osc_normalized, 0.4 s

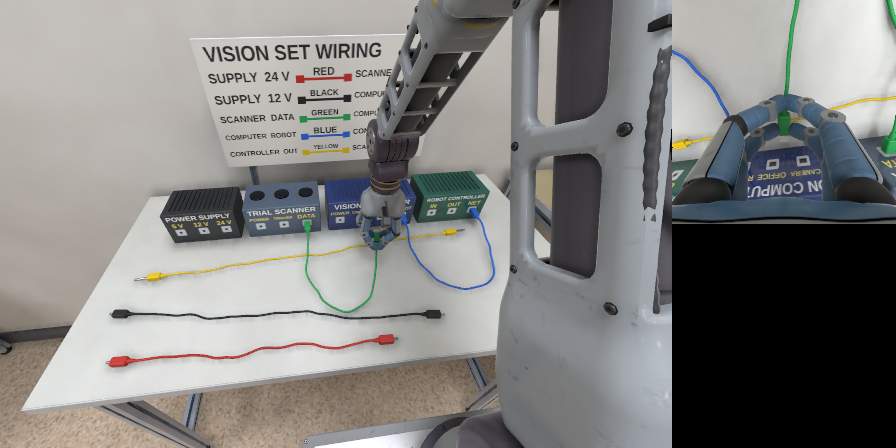R 734 25 914, -2 0 -100, 15 99 0, 0, tips 19 -3 147, 18 6 147, -18 12 144, -18 -13 145. Base. Head -7 43. Camera 291 180 1392, 73 -9 -68, -12 -99 0

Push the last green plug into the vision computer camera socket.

[0.170, 0.105, -0.133, -0.001, 0.005, 0.136, 1.00, 0.000, 0.000, 0.000, 0.000, 0.000, 0.000, 0.000, 0.000, 0.000, 0.000, 0.000, 0.000, 0.000, 0.000, 0.000, 0.000, 0.000]
